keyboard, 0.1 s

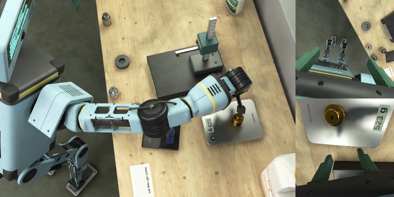R 253 1340 619, 0 99 16, -90 7 -44, 58. L -327 1031 856, 0 100 0, 81 0 -59, 110. Camera 1429, -4 91 42, 100 4 0

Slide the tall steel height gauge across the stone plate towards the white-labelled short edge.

R> a4 r3 w7 i4 e1 j1
